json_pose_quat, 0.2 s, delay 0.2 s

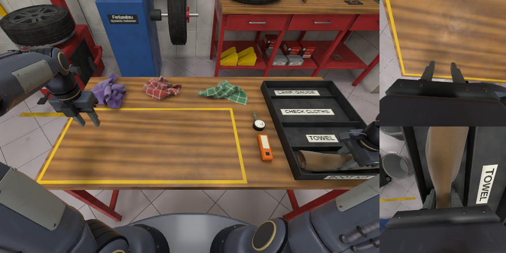R 336 -540 41, 0 0 -100, 100 1 0, 34. L 425 340 152, 0 0 -100, 0 -100 0, 40. Base. Head 0 52. Camera 47 -1 616, 61 0 -79, 0 -100 0
{"right": {"position": [0.336, -0.540, 0.041], "rotation": [0.000, -0.705, -0.709, 0.002], "gripper": 0.034}, "left": {"position": [0.425, 0.340, 0.152], "rotation": [0.000, 1.000, 0.001, 0.001], "gripper": 0.040}, "base": [0.000, 0.000, 0.000], "head": [0.001, 0.909]}

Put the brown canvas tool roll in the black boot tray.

{"right": {"position": [0.334, -0.540, 0.033], "gripper": 0.028}, "left": {"rotation": [0.001, 1.000, 0.001, 0.001]}, "base": [0.000, 0.000, -0.001]}
